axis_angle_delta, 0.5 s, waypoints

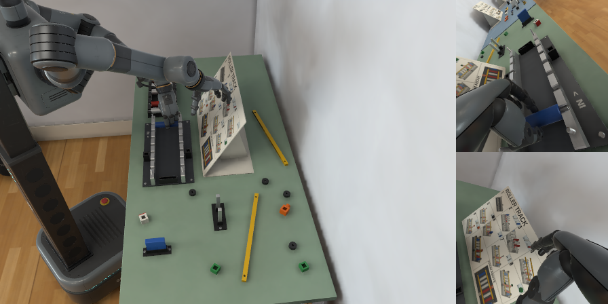R 408 -428 1090, 0 0 -100, 100 0 0, 96, tips 17 -13 122, 29 106 123, 6 107 125, -18 107 121. L 412 -163 825, 8 11 -99, 35 93 13, 12, tips 16 -26 123, 25 -65 125, 6 -45 63, -14 -43 56. Base. Camera -238 -1217 1932, 47 50 -72, 74 -68 1

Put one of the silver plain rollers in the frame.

right position: 0.0 0.0 0.0
left position: 1.2 2.5 3.8; rotation: -0.73 0.68 -0.03 1.4; gripper: 1.2; thumb: 0.0 -0.1 0.0; index: 0.0 -0.1 0.0; middle: 0.0 0.1 0.5; ring: 0.0 0.2 0.4
base: 0.0 0.0 0.0
